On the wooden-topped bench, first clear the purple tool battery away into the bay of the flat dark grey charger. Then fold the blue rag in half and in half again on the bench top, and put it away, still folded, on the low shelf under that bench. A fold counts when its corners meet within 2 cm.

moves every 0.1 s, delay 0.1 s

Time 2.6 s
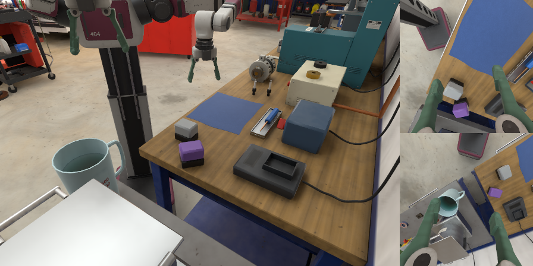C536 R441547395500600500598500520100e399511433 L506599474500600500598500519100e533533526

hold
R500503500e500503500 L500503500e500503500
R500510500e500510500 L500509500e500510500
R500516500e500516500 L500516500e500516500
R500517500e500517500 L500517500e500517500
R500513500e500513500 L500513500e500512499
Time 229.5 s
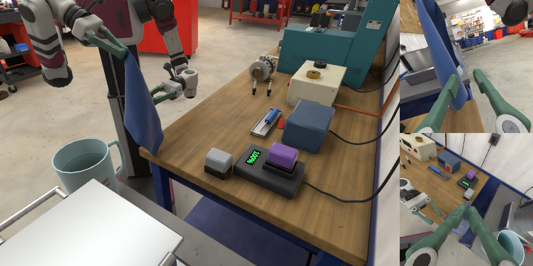C536 R448555418580558484482498402002e383578437 L455603440436505424424500565030e476604540

hold
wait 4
L500498498501502502496
L499497497502504504500
R500500500 L499498495503506505500
L500497494503507505500
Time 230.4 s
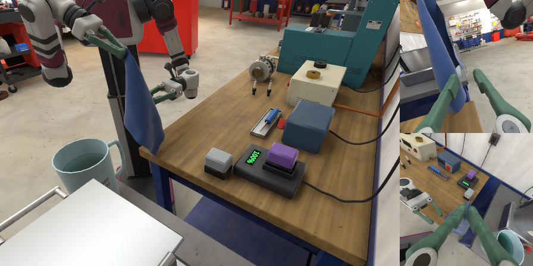C536 R448555418580558484482498402002e383578437 L455602439432504427426496568030e477604538

L500496493504508506500
L499497493504508507500
L499496494504508507500
L499496495504507506500
L499497495503506504500
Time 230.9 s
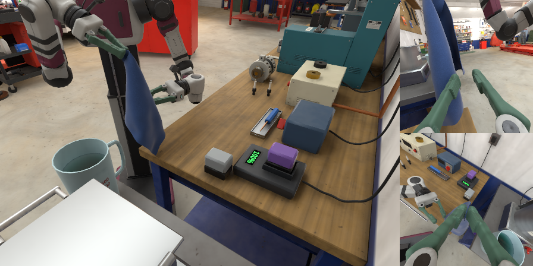C536 R448555418580558484482498402002e383578437 L455600436422500438439482577026e483605528

L499498496502505503500
L500499498501503502500
hold
hold
hold
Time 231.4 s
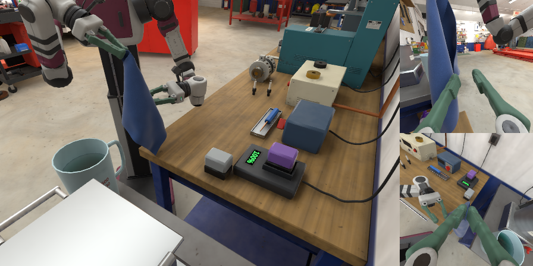C536 R448555418580558484482498402002e383578437 L454600434418498443445478580026e484605523

hold
hold
hold
hold
hold
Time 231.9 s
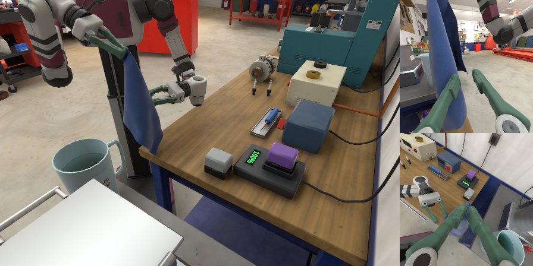C536 R448555418580558484482498402002e383578437 L454600434418498443445478580026e484605523

hold
hold
hold
hold
hold
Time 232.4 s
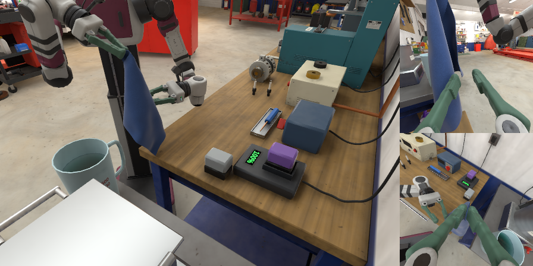C536 R448555418580558484482498402002e383578437 L454600434418498443445478580026e484605523

hold
hold
hold
hold
hold
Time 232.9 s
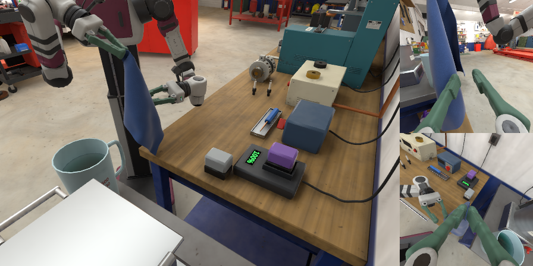C536 R448555418580558484482498402002e383578437 L454600434418498443445478580026e484605523

hold
hold
hold
hold
hold
